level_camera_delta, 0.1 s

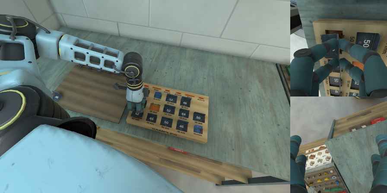R 464 278 -62, 0 100 0, -81 0 59, 112, tips 19 -66 131, 19 66 131, -19 66 131, -19 -66 131. L -32 530 296, 4 99 -16, 28 14 95, 0, tips 18 5 130, 19 -7 131, -19 -5 130, -19 7 130. Base. Head 36 56. Camera 601, 0 83 56, 100 0 0

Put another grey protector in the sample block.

R500500500t500500500i500500500r500500500 L500502499500500500500t500488494i500519489m500517490r500483491 B500500500
